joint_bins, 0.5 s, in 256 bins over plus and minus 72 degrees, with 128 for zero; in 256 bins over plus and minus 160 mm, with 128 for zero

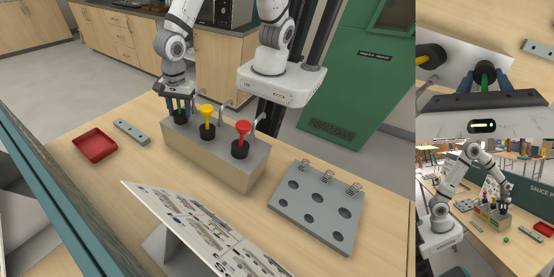R joints 11 31 110 0 38 -34, 555 -95 162, 0 0 -100, 39 -92 0, 52. Torso joints 580. Base. Camera 903 322 556, -55 -46 -70, -63 78 -2

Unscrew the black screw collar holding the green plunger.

128 128 128 128 128 69 98 128 128 128 128
